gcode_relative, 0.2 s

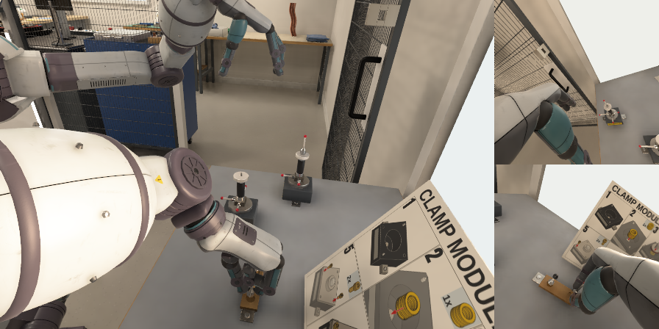R 681 -385 44, 0 0 -100, 91 -41 0, 0, tips 22 44 153, 24 74 155, 9 55 84. L 774 14 334, 0 0 -100, -100 0 0, 119, tips 21 14 152, 30 -130 154, 6 -130 154. Base. Camera 582 -694 496, 22 83 -52, 97 -24 3

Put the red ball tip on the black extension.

T1 G91 G1 X-0.9 Y2.0 Z16.5 A0.5 B0.3 C0.5 S0.3
